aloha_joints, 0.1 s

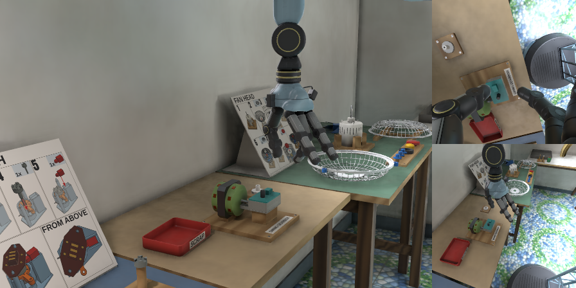R joints 33 60 0 120 -56 -1 -136, 473 -268 183, 0 1 -100, -93 36 0, 48, tips 0 -36 176, 30 122 160, 0 35 178, -30 122 159. Torso joints 871. Camera -22 808 480, 54 -81 -23, -84 -55 -2
[0.574, 1.052, -0.006, 2.100, -0.978, -0.013, -2.372, 0.31, 0.000, -0.036, 0.176, 0.030, 0.122, 0.160, 0.000, 0.035, 0.178, -0.030, 0.122, 0.159, 0.871]

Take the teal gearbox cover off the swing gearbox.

[0.544, 1.074, -0.007, 2.078, -1.033, -0.012, -2.418, 0.24, 0.000, -0.031, 0.175, 0.030, 0.123, 0.159, 0.000, 0.025, 0.176, -0.030, 0.123, 0.158, 0.871]
